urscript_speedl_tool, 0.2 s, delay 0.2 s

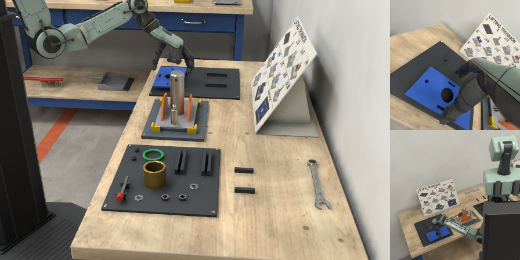R -81 596 1611, 0 100 0, 100 0 -7, 115, tips 19 -13 147, 31 125 149, 8 125 150, -14 48 80. Base. Camera 1512, 1 47 88, 100 -1 0

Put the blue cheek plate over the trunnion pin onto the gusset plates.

speedl(in_tool([-0.007, -0.010, 0.078, 0.00, -0.02, -0.01]), a=5)
rq_move(0)
set_thumb([0.000, 0.000, 0.000])
set_index([0.000, 0.000, 0.000])
set_middle([0.000, 0.000, 0.000])
set_ring([0.000, 0.000, 0.000])
set_base([0.000, 0.000, 0.00])
